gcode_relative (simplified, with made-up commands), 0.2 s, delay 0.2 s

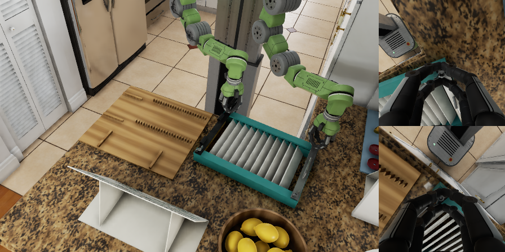R 314 121 78, 0 0 -100, -65 76 0, 0, tips 18 -4 145, 18 5 146, -18 5 146, -18 -4 146. L 347 519 79, 0 0 -100, 48 88 0, 0, tips 19 3 146, 18 -6 146, -18 -4 145, -18 5 146. Base. Camera 1360 385 1053, -64 -28 -72, -43 90 3

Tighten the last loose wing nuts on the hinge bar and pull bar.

T1 G91 G1 X0.0 Y0.5 Z-1.0 A-0.1 B0.0 C-22.4 S0.0
T2 G91 G1 X0.9 Y0.4 Z0.8 A0.2 B-0.1 C-21.4 S0.2
